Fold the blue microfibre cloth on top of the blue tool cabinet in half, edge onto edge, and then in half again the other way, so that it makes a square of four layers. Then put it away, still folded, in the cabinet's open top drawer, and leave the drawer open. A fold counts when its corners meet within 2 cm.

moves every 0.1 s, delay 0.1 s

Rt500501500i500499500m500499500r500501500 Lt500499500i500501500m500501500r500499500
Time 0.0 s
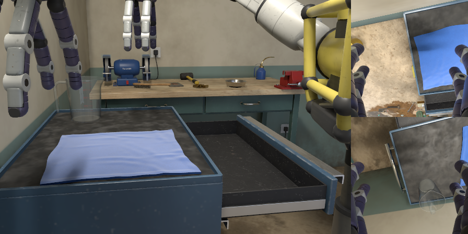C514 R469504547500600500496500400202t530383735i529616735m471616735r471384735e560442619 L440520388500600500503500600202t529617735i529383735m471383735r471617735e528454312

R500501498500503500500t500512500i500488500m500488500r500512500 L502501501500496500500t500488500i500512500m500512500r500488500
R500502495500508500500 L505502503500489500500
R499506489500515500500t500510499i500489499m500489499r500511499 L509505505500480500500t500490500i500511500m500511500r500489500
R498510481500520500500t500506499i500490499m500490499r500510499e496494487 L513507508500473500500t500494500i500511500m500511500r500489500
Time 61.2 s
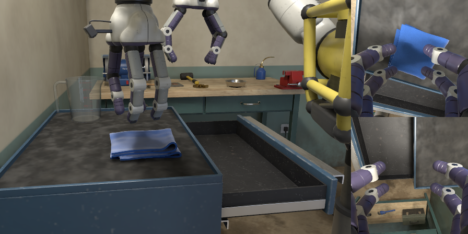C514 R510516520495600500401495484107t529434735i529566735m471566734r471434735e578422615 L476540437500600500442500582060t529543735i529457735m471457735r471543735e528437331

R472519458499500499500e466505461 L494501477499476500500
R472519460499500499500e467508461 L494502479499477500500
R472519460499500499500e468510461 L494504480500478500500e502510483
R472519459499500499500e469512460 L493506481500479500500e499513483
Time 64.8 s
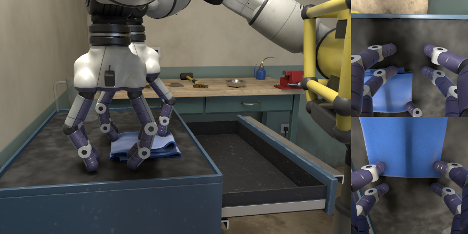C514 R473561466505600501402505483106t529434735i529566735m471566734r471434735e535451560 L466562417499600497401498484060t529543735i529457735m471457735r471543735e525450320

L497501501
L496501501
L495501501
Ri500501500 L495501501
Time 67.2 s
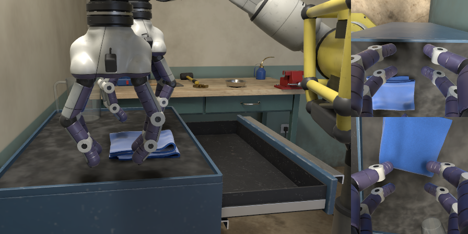C514 R475546463500600500411500454065t529456735i529546735m471546734r471454735e539445561 L472552401500600501401500484060t529543735i529457735m471457734r471543735e536453303

R504498488501482500500t500512500i500488500m500488500r500512500 L510499492e503511489
R504499488500482500500t500512500i500488500m500489500r500512500 L508498492e502510490
R504500488500482500500t500505500i500489500m500489500r500511500 L507498493
R502500489500482500500t500505500i500495500m500495500r500505500 L505497494
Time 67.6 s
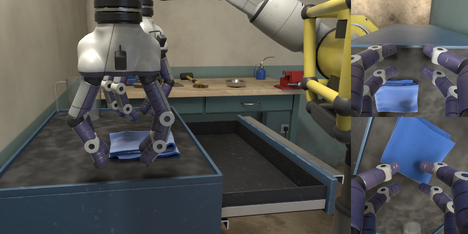C514 R476545458500600500427500432037t529470735i529532735m471532734r471469735e537447559 L476551398500600500401500484060t529543735i529457735m471457734r471543735e538456298

R503501489500482500500t500501500i500499500m500501500r500501500 L505498495
R502500488500482500500t500511496i500486495m500487495r500514495 L504498495
R503501488500482500500t500501500i500499500m500499500r500501500e497506491 L504498495
R503501487500483500500t500507498i500490497m500490497r500510497e498505490 L504499495
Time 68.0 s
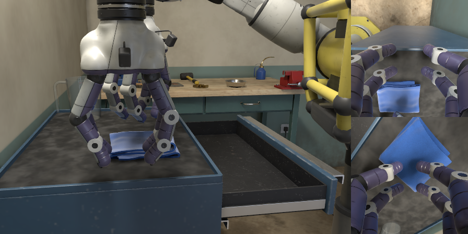C514 R477545454500600500449500414020t529477733i529522732m471523732r471478732e535451556 L477550396500600500401500484060t529543735i529457735m471457734r471543735e540457296

R502501487500482500500t500496502i500505502m500504502r500494502e497506490 L504499495
R502501487500482500500m500503502 L504499496
R502501487500482500500i500506502r500494502 L503499496500500500500
R503502486500482500500 L503499496
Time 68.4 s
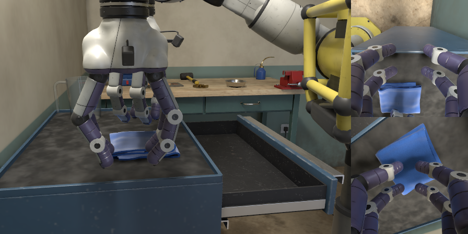C514 R478545448501600500473500404028t529473734i529527734m471527734r471473734e533454552 L479550394500600500401500484060t529543735i529457735m471457734r471543735e542458294

R502503486500482501500t500499500 L503499496
R502503486500482501500e498505490 L502500497
R503505487500482500500e498506490 L502500498
R503507487500483500500e497508490 L502500498
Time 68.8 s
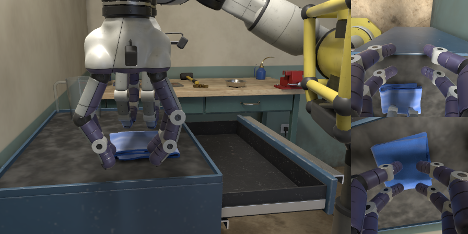C514 R479546442500600500501500400030t529472734i529527734m471527735r471473734e532457547 L480549393500600500401500484060t529543735i529457735m471457734r471543735e543458293

R502508489500486500500e497509493 L502500498
R501505492500490500500e498506494
R501502496499495500500e499502498
R500501499
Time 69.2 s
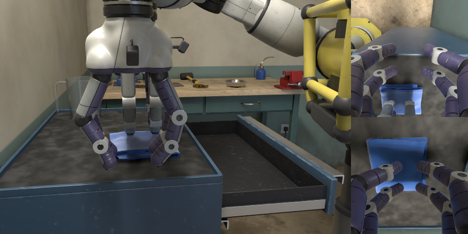C514 R480549439501600500517500401030t529472734i529527734m471527735r471473734e531460544 L481549392500600500401500484060t529543735i529457735m471457734r471543735e543458293

hold
R500500500
R500501499
R500508500
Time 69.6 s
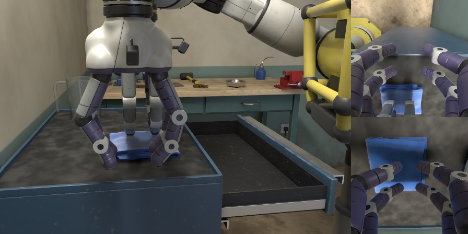C514 R480549439500600500516500401030t529472734i529527734m471527735r471473734e531460545 L481549392500600500401500484060t529543735i529457735m471457734r471543735e543458293

R500515500
R500519500500500501500
R500519500
R501516500
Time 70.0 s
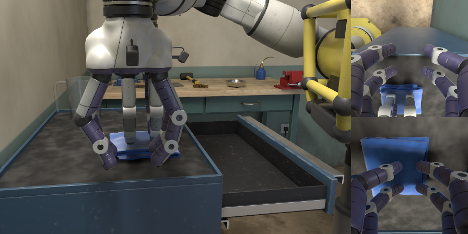C514 R480556439500600500516500401030t529472734i529527734m471527735r471473734e529463545 L481549392500600500401500484060t529543735i529457735m471457734r471543735e543459293

R500512500e499502500
R500506500
hold
Rm500501500
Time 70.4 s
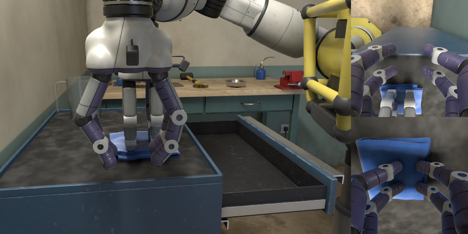C514 R480559439499600500516500401029t529472734i529527734m471527735r471473734e529464545 L481549392500600500401500484060t529543735i529457735m471457734r471543735e543458293

hold
R500501500
Ri500501501r500499501
R500502500
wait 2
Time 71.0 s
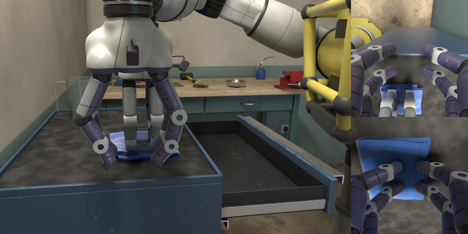C514 R480559439499600500516500401029t529472734i529527735m471527734r471473735e529464546 L481549392500600500401500484060t529543735i529457735m471457734r471543735e543458293

hold
Rt500502500i500496499m500496499r500505499
R500502500t500508498i500488496m500489497r500512496
Rt500513496i500480493m500481494r500520493
hold
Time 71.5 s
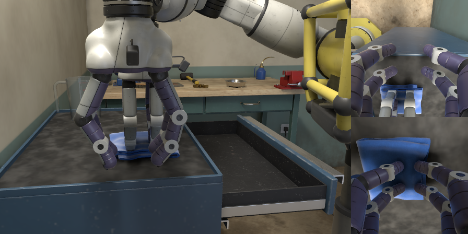C514 R480559439500600500516500401012t529480732i529517731m471518732r471483731e529464546 L481549392500600500401500484060t529543735i529457735m471457734r471543735e543458293

Rt500505498i500493498m500493498r500507498
R501502500t500502500i500498501m500499501r500501501
Rt500500501i500501501m500502501r500498501
Ri500501501m500503501r500497502
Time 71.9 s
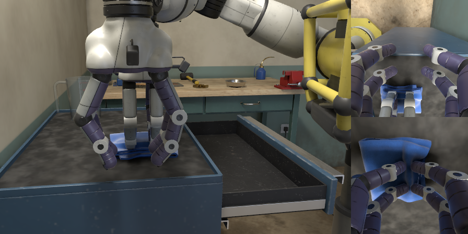C514 R480560439499600500516500401011t529480733i529516732m471516732r471485732e529464546 L481549392500600500401500484060t529543735i529457735m471457734r471543735e543458293

Ri500501501m500503501
Rt500499501i500502502m500503502r500497502
R500502500i500502501
Rt500498501i500503501m500503501r500496501
Rt500502499i500497499m500498499r500502499
Rt500511496i500484494m500485494r500515494
Rt500520492i500472487m500473488r500527488
R500502500t500521490i500470485m500471486r500529486
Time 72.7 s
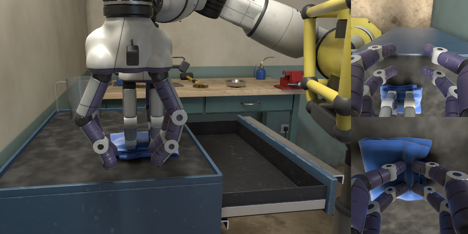C514 R480560439500600500516500401004t529484732i529513732m471514731r471487731e529464546 L481549392500600500401500484060t529543735i529457735m471457734r471543735e543458293

Rt500522489i500467482m500467483r500533483
R500502500t500523489i500466482m500466483r500534483
Ri500466482r500534482
Ri500466482
Ri500465482m500466482
hold
Rt500523489
Rr500534482
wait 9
R500497501499500500500
R500492502498500499500
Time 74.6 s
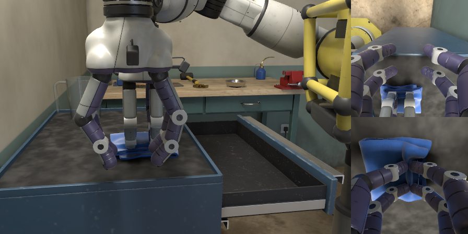C514 R480559439500600499516500401001t529485732i529512732m471513731r471488731e529464546 L481549392500600500401500484060t529543735i529457735m471457734r471543735e543458293

R499488503497500499500 L500500500
R499488503496500499500
R499488502496500499500
R500490502497500499500
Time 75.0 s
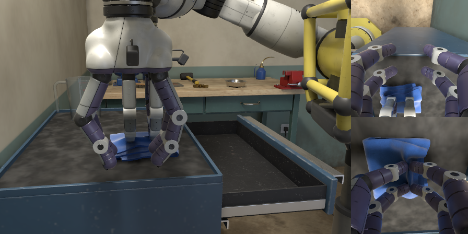C514 R480555439501600494516494402001t529485732i529512732m471513731r471488731e529464551 L481549392500600500401500484060t529543735i529457735m471457734r471543735e543459293

R500493501
hold
hold
hold
